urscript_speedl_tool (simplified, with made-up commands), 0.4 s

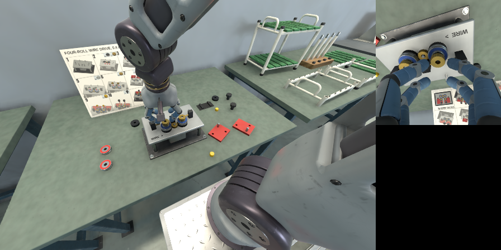R -83 303 320, -6 96 28, -98 -1 -18, 29, tips 18 -23 146, 18 23 147, -18 22 147, -18 -23 146. Base. Head -24 48. Camera 443, 0 74 67, 100 0 0

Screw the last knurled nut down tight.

speedl(in_tool([0.007, 0.020, -0.003, -0.40, 0.00, -1.39]), a=5)
rq_move(197)
set_thumb([0.000, 0.000, 0.000])
set_index([0.000, 0.000, 0.000])
set_middle([0.000, 0.000, 0.000])
set_ring([0.000, 0.000, 0.000])
set_base([0.000, 0.000, 0.000])
set_head([0.00, 0.00])
